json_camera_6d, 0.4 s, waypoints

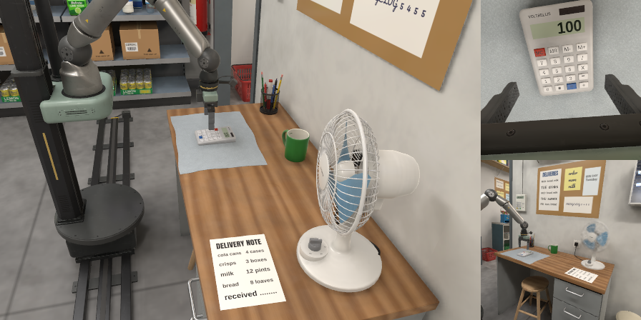R -117 -153 1356, -4 83 55, 21 55 -81, 110. Base. Camera 709, 4 -83 -55
{"arm": {"position": [-0.117, -0.153, 1.356], "rotation": [0.978, -0.078, 0.195, 0.206, 0.550, -0.809], "gripper": 0.110}, "base": [0.000, 0.000, 0.000]}

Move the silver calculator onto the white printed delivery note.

{"arm": {"position": [-0.097, -0.110, 1.386], "rotation": [0.969, -0.101, 0.225, 0.243, 0.546, -0.801], "gripper": 0.110}, "base": [0.000, 0.000, 0.000]}
